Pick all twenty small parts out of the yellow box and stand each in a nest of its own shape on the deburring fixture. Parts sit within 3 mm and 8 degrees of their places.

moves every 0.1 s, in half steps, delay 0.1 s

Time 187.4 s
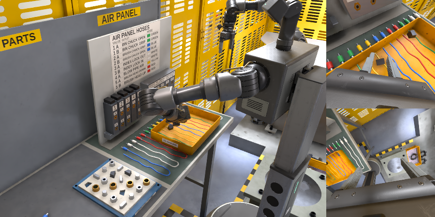C530 R605646700500600500571500571110e660566673 L513719595481569570598516511033e487639506

L504486485487584511500e487442477
L505492482494586512500e491456482
L504500480503586510500e496478482
L505504482508582507500e499496489
L501510484513574505500e500502504
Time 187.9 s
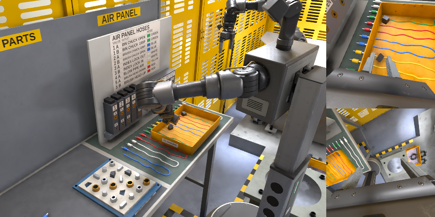C530 R605646700500600500571500571110e660566673 L514717591522573565580525445032e484628498

L502512490515558504500e501504520
L502512495512540503500
L502508499507522501500
hold
hold
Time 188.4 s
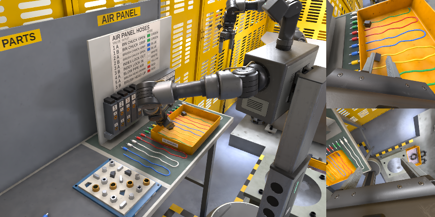C530 R605646700500600500571500571110e660566673 L514719589544568559554533422032e484628501

L501500497500500500500
hold
L498502501
L494514510500502500500
L489530519500504500500
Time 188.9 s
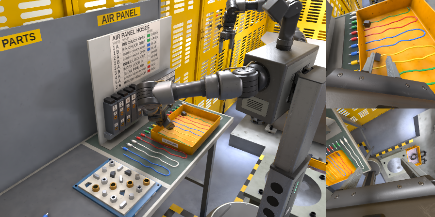C530 R605646700500600500571500571110e660566673 L514720589544568559553533422032e484629501

L489540519500504500500
L490540516
L494530510
L496520506500500500468
hold
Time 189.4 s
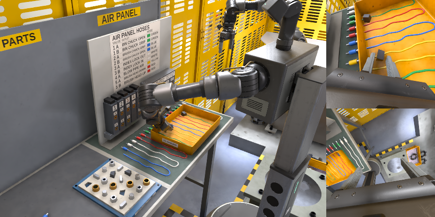C530 R605646700500600500571500571110e660566673 L512728593546568558552533421031e486635508

L500504500
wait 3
L500498500
L500488500
L498474496499498498500
L490452478493486490500
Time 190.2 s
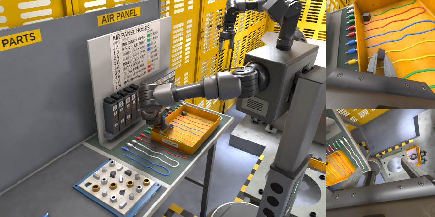C530 R605646700500600500571500571110e660566673 L512728593546568558552532421019e486635508

L481440456484470481500
L473438433476454469500
L468450420470444461500
L464462411468438456500
L463470409469436453500
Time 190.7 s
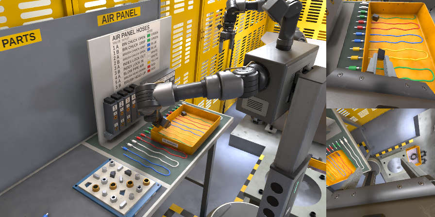C530 R605646700500600500571500571110e660566673 L506715580541569560579506439019e485625487

L462476407469436453500e516478404
L462478407471436454500e519478411
L462482407473436453500
L461484405473436453500
L461490405475436452500
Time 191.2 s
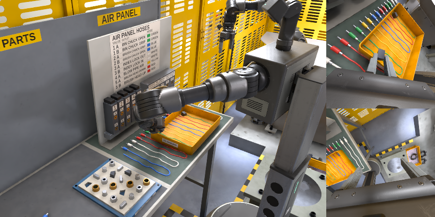C530 R605646700500600500571500571110e660566673 L497710560535569563593465487019e488621468

L460490408476436454500
L461494405477434451500
L461494405477436451500
L461498405479436450500
L460498406481436451500
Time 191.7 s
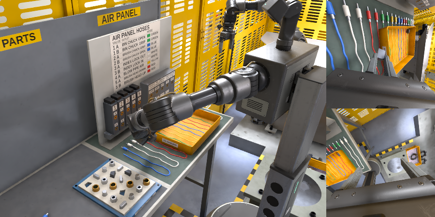C530 R605646700500600500571500571110e660566673 L487708536528570565564435542019e497619449

L461500405481434451500
L461500404482434449500
L461500405484434448500
L461500405485436450500
L460498406487434449500
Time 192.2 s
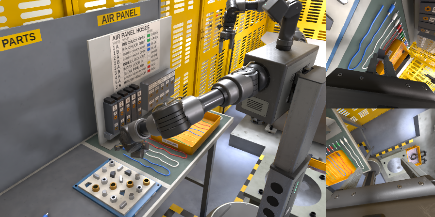C530 R605646700500600500571500571110e660566673 L478708513521570568501430572019e506617437

L460498406487436449500
L461500404488434448500
L461500405490434447500
L461502405490436447500
L461504405492436446500
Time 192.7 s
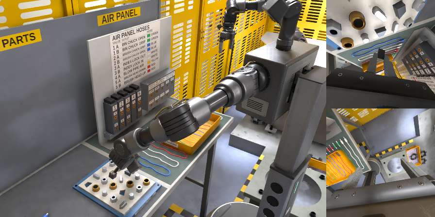C530 R605646700500600500571500571110e660566673 L468708490513570570436452560019e511615431

L461514410493436448500
L463524418495438452500
L472526438496454464500
L486524462499474479500
L488520479499484489500
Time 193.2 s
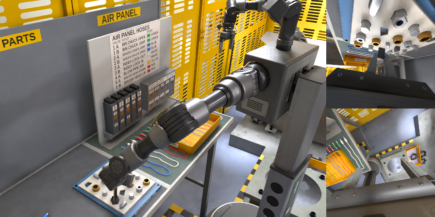C530 R605646700500600500571500571110e660566673 L459712470507570571403489520019e509618433

L492520484498488492500
L494518487500490491500
L497518490502490490500
L499522489502492490500
L502528490
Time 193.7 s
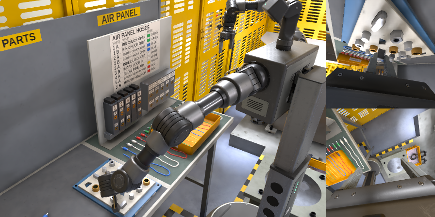C530 R605646700500600500571500571110e660566673 L456717466506570571401498511019e506625438

L502524495500498500500
L504514498500498500500
hold
hold
hold
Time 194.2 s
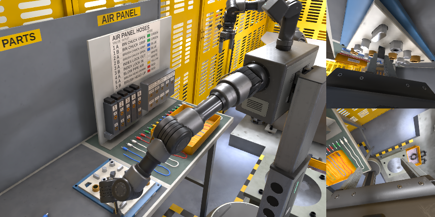C530 R605646700500600500571500571110e660566673 L457721464506570572400500508019e507633439

hold
hold
hold
L501498502
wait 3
L500504500
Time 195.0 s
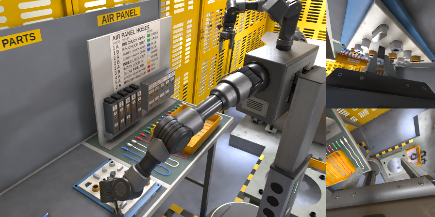C530 R605646700500600500571500571110e660566673 L457721465506570572400500508019e507632439

L498512501501500502500
L500518500
L500518500
L500516500
L501514502500500500510
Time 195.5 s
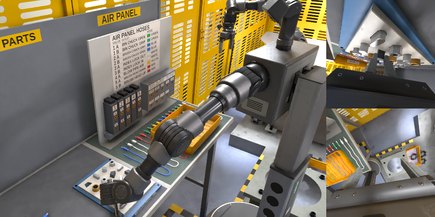C530 R605646700500600500571500571110e660566673 L457724465505569572400499508019e507636440

L500506500500500500508
hold
hold
L502498499
L500486500
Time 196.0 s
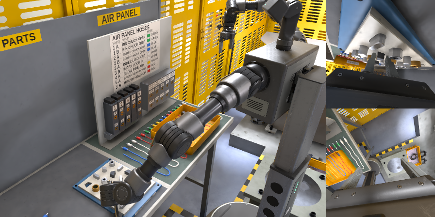C530 R605646700500600500571500571110e660566673 L456726465505569572400499508027e508639440

L499472503
L501464506
L503464510
L505466511
L504466509
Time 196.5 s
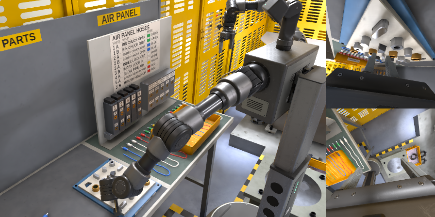C530 R605646700500600500571500571110e660566673 L457718466505569572400499508027e506627438

L508470512
L516482528497498499500
L525492548494498496500
L529498557491498495500
L533500564491498495518
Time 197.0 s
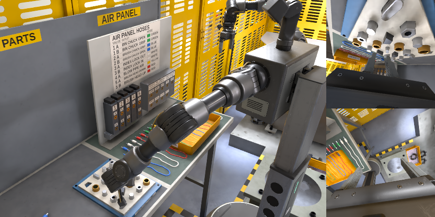C530 R605646700500600500571500571110e660566673 L460714473505571571400500506027e509618433

L539500581488496494500
L546500600486492493500
L552498608483492493500
L553498610483492493500
L553498610484492494500
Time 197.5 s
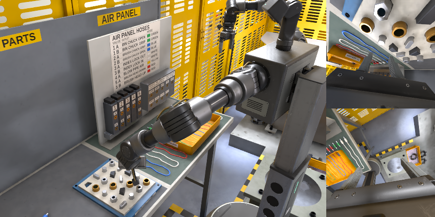C530 R605646700500600500571500571110e659566673 L471714494505578563400506501045e511615431

L552500613484490494500
L551500611484490494500
L551500611484490494500
L553500610484490494500
L553498610484490494500
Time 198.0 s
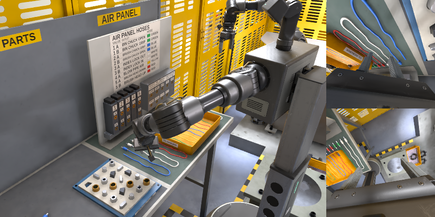C530 R605646700500600500571500571110e660566673 L484714521504586552401510491045e505617438

L550498609482490495500
L551500611483490497500e440522606
L550500609485490496500e442518621
L552500608485490496500
L553500610483488497500
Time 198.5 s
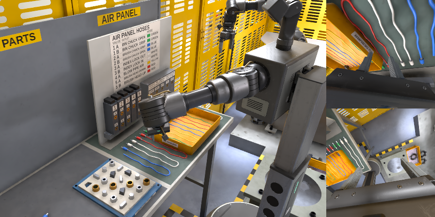C530 R605646700500600500571500571110e660566673 L497715550503592539403511480045e489624467

L553498612483488497500
L551500611483488497500
L551500611483490497500e489504667
L553498610484488499500e502498667
L553498610484488499500e516492668
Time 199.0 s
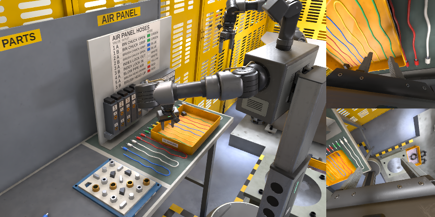C530 R605646700500600500571500571110e660566673 L509715574502596527405510471045e484627499

L553498610484488499500
L552500608484488499500
L553498610484488499500
L553500610484488499500
L553498610485490501500
